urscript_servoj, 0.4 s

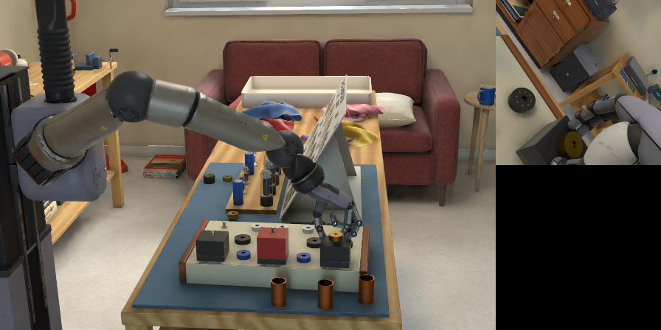R joints 129 25 26 80 -61 -28 29, 639 -168 111, -1 -1 -100, 99 10 -1, 34, tips 12 16 104, 20 62 105, 5 63 105, -8 34 55. Torso joints 731. Base. Camera 663 -1568 718, -13 94 -31, 99 13 -3
servoj([2.2512, 0.4382, 0.4564, 1.3883, -1.0609, -0.4906, 0.5134])
rq_move(147)
set_thumb([0.012, 0.016, 0.104])
set_index([0.020, 0.062, 0.105])
set_middle([0.005, 0.063, 0.105])
set_ring([-0.008, 0.034, 0.055])
set_torso([0.731])
set_base([0.000, 0.000, 0.0000])

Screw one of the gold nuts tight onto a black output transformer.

servoj([1.8575, 0.6356, 1.0720, 0.9818, -0.7247, -0.9624, -0.8522])
rq_move(146)
set_index([0.020, 0.063, 0.105])
set_base([0.000, 0.000, -0.0001])
